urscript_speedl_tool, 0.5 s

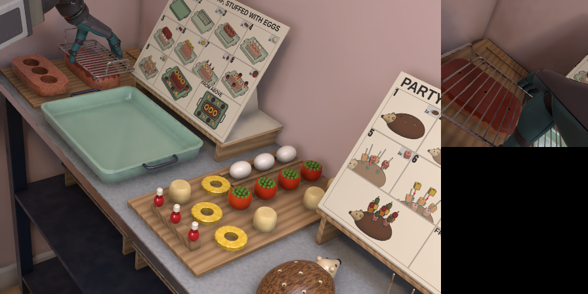R -276 637 1464, -3 100 2, 79 1 62, 93, tips 15 -17 119, 21 111 115, 4 112 119, -13 112 116, -29 103 98. Base. Camera 731, 6 52 85, 99 -12 0

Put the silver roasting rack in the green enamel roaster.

speedl(in_tool([0.003, 0.001, 0.001, 0.00, 0.00, 0.00]), a=5)
rq_move(0)
set_thumb([0.000, 0.000, 0.000])
set_index([0.000, 0.000, 0.000])
set_middle([0.000, 0.000, 0.000])
set_ring([0.000, 0.000, 0.000])
set_little([0.000, 0.000, 0.000])
set_base([-0.004, -0.026, 0.000])
